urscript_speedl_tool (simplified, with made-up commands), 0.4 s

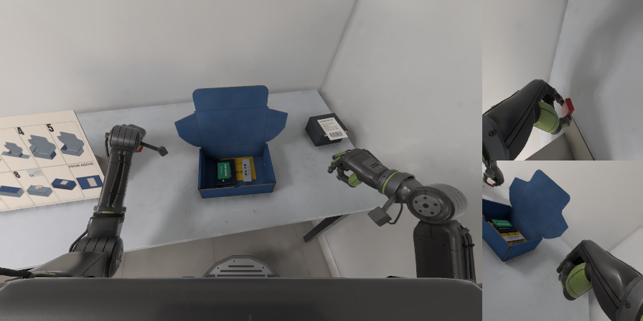R 263 457 282, -19 91 38, -41 -42 81, 0, tips 21 44 81, 17 48 124, 6 43 74, -10 40 66, -22 39 60. L -408 551 444, -56 83 1, -3 0 -100, 12, tips 15 -28 124, 15 -65 125, 6 -45 63, -10 -43 56, -22 -42 51. Base. Head 0 55. Camera 1419, 0 82 57, 100 0 0

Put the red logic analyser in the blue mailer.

right: speedl(in_tool([0.000, 0.000, 0.001, 0.00, 0.00, 0.00]), a=5)
right: rq_move(255)
right: set_thumb([0.000, 0.000, 0.000])
right: set_index([0.000, 0.000, 0.000])
right: set_middle([0.000, 0.000, 0.000])
right: set_ring([0.000, 0.000, 0.000])
right: set_little([0.000, 0.000, 0.000])
left: speedl(in_tool([0.036, -0.064, -0.021, 0.06, -0.01, 0.08]), a=5)
left: rq_move(255)
left: set_thumb([0.000, 0.000, 0.000])
left: set_index([0.000, 0.000, 0.000])
left: set_middle([0.000, 0.000, 0.000])
left: set_ring([0.000, 0.000, 0.000])
left: set_little([0.000, 0.000, 0.000])
set_base([-0.012, -0.027, 0.128])
set_head([0.00, 0.00])
